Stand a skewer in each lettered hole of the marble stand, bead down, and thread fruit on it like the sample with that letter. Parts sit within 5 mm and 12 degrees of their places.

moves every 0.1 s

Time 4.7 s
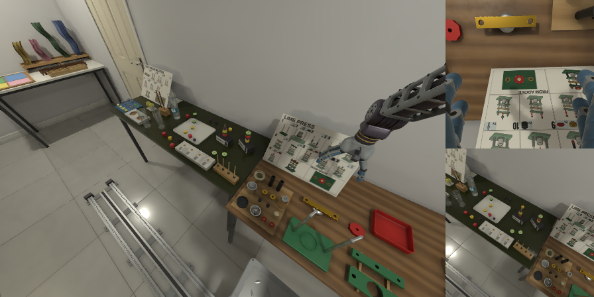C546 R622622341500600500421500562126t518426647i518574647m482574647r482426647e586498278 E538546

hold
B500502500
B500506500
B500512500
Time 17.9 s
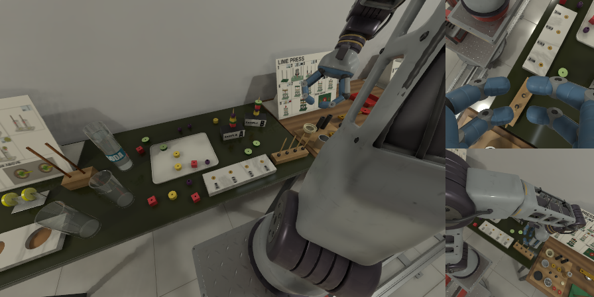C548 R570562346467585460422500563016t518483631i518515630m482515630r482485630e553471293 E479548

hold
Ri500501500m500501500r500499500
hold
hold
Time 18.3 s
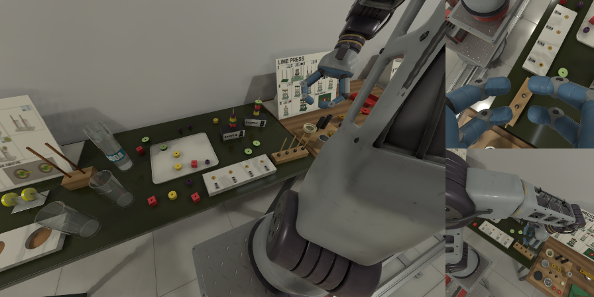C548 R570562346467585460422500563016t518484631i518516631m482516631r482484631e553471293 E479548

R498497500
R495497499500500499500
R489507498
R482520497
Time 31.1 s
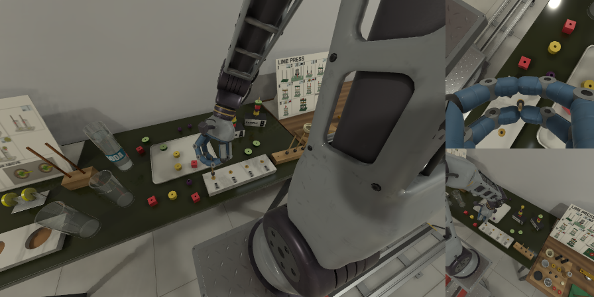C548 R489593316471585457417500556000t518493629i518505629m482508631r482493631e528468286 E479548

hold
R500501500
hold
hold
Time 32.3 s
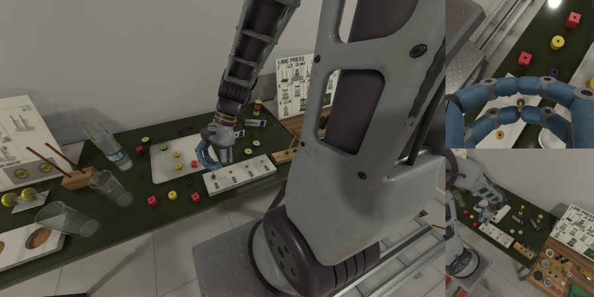C548 R489599316471585457417500556000t518493629i518505629m482508631r482493631e527469291 E479548

Rt500504498i500493496
Rt500501499i500497498m500494496r500506496
Rt500495500i500505500m500502498r500498498
Rt500491501i500511501m500508499r500492499
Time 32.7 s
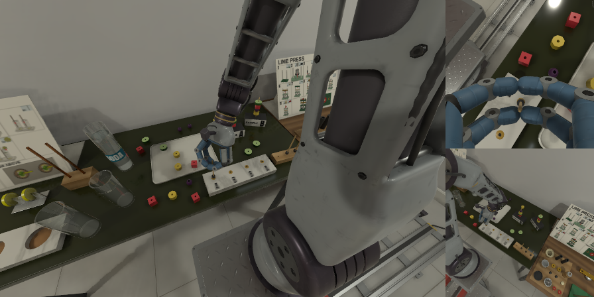C548 R489599316471585457417500556001t518490629i518507629m482508630r482492630e527469291 E479548

Rm500509500r500491500
Rm500507501
Rm500503501r500497501
hold
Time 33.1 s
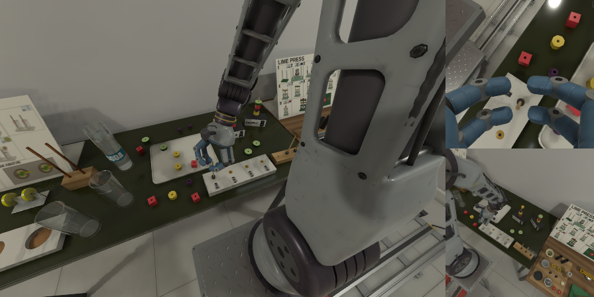C548 R489599316471585457417500556016t518484630i518515630m482516631r482484631e527469291 E479548

hold
hold
R501494500
R503487501
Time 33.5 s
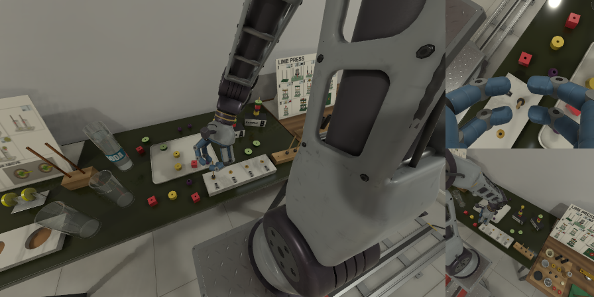C548 R490597316471585457417500556016t518484630i518516630m482516631r482484631e527469290 E479548

R507481503
R513480506
R526486510500501500500
R538495516500502500500
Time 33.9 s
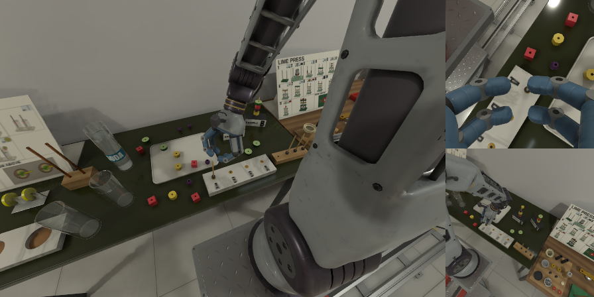C548 R498590320470585458418500557016t518484630i518516630m482516631r482484631e531467284 E479548

R546499519500503500500
R549500519500503499500
R551501519500503499500
R552502521500503499500
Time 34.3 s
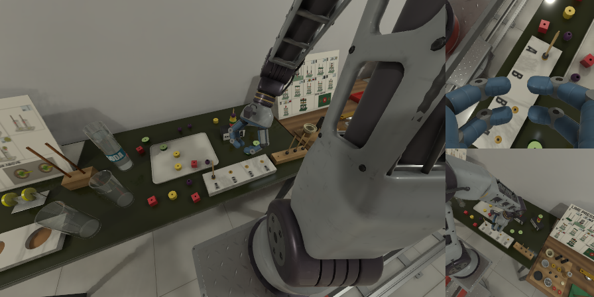C548 R520590328467585459421499562016t518484630i518516630m482516631r482484631e537468288 E479548

R553500521500504499500
R553499521500504499500
R553499519500503499500
R551501519500503499500
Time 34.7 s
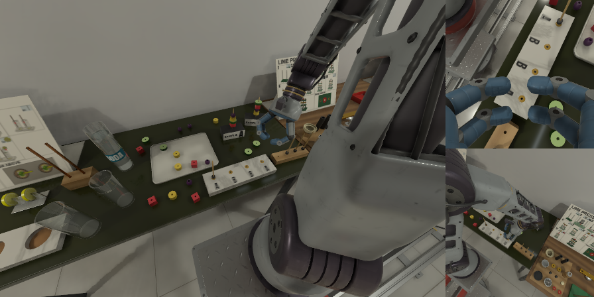C548 R539590336466585461424500565016t518484630i518516630m482516631r482484631e546470294 E479548

R550500519500503499500
R547499518500503500500
R540500515500502500500
R530501512500502499500
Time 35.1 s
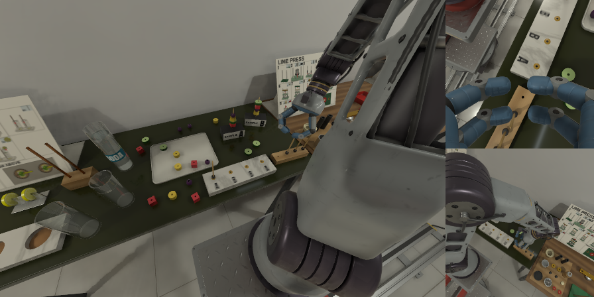C548 R559589343463585462428499569016t518484630i518516630m482516631r482484631e555474301 E479548

R520501508
R512500504
R505500501
hold
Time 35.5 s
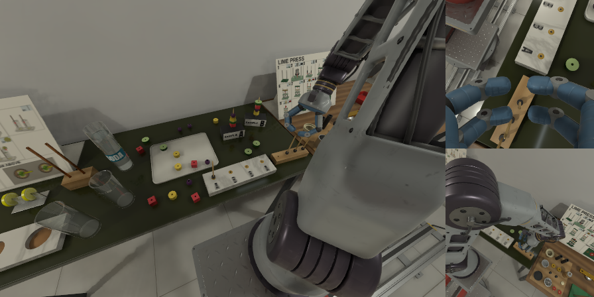C548 R565589345464585463428500570016t518484630i518516630m482516631r482484631e557475303 E479548

R500500500
hold
hold
R500505500
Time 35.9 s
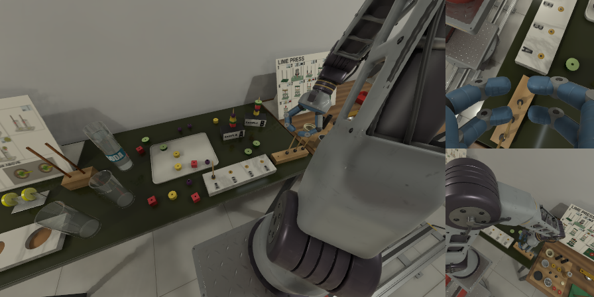C548 R565590345464586463428500570016t518484630i518516630m482516631r482484631e557475303 E479548

R501511500
R501517500
R502519500
R502516500
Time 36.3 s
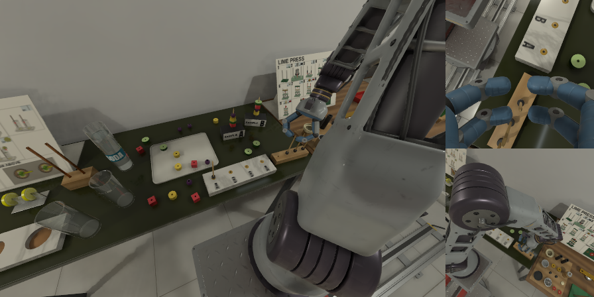C548 R566597345464585463428500570016t518484630i518516630m482516631r482484631e559477307 E479548

R501510499500500500500
R500504499
hold
hold
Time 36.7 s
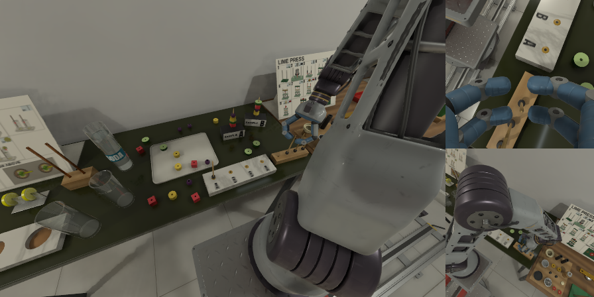C548 R566598345464585462428500570016t518484630i518516630m482516631r482484631e560478308 E479548

hold
hold
Rt500505500i500497500m500496500r500504500
Rt500506500i500495500m500495500r500505500
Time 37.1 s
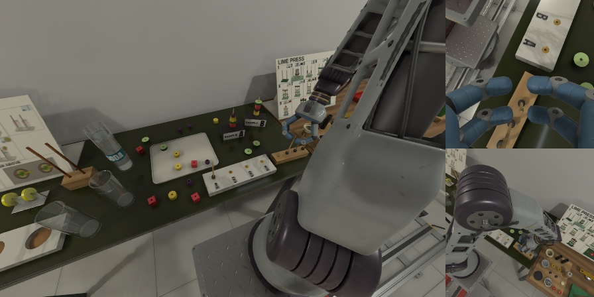C548 R566598345464585463428500570012t518487631i518514631m482515631r482486631e560478308 E479548

Rt500505500i500495500m500495500r500505500
Rt500504500i500495500m500495500r500505500
Ri500495500m500495500r500505500
Rt500503500i500495500m500495500r500505500
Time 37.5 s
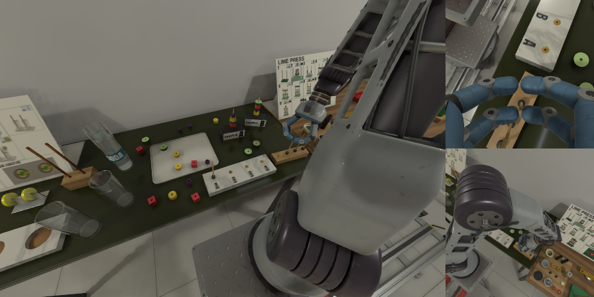C548 R566598345464585463428500570001t518492631i518508631m482509631r482492631e560478308 E479548

Rt500503500i500495500m500495500r500505500
Rt500504500
Rt500500499i500497498m500496497r500504497
Rt500502497i500494496m500493495r500507495
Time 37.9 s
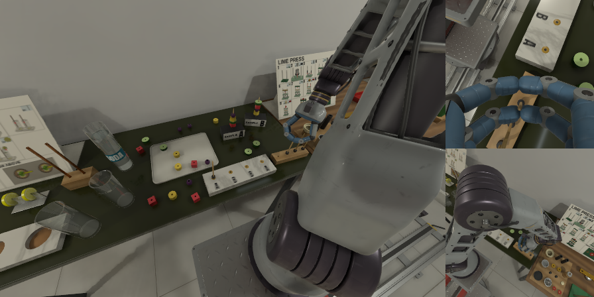C548 R566598345464585463428500570000t518493631i518506631m482508632r482493632e560478308 E479548

Rt500504496i500491494m500490493r500510493
Rm500490493r500510493
Ri500493495
R500497500
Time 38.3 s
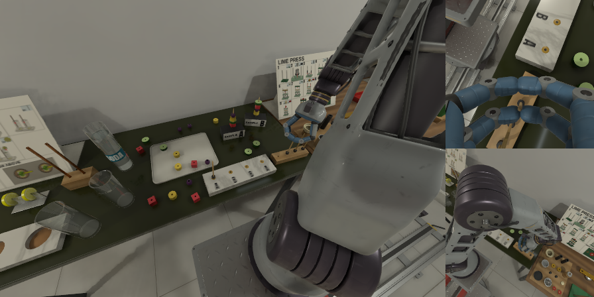C548 R566598345464585462428500570000t518493630i518505630m482508631r482493631e560478308 E479548

R500492500
R499485500
R499479499
R495478497
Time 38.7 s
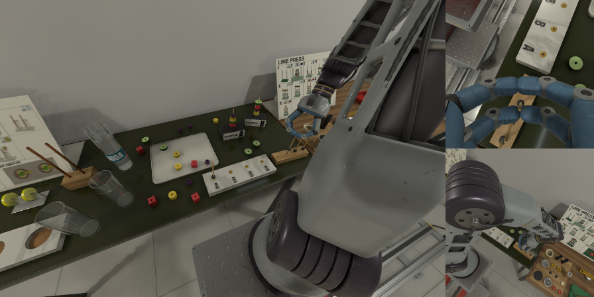C548 R566592345464585463428500570000t518493630i518504629m482508631r482493631e558476305 E479548

R487482494
R474489490
R461495486
R453498482
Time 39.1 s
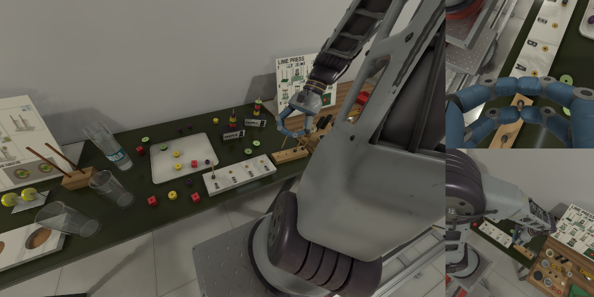C548 R553587340464586462428500569000t518493630i518504629m482508631r482493631e552472298 E479548

R451499480
R450499480
R451499481
R451499480
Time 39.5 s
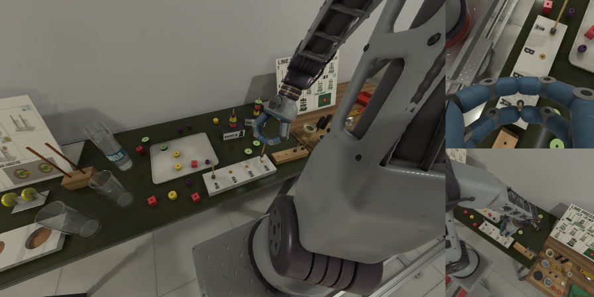C548 R531587331465586463428501569000t518493630i518504629m482508631r482493631e543468289 E479548

R450500479
R452501480
R457501484
R466504488
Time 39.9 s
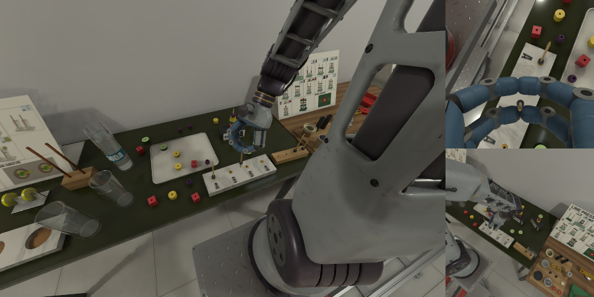C548 R512587324465586462428501569000t518493630i518504629m482508631r482493631e537466281 E479548

R476509491
R486511495
R494510498
R498507499
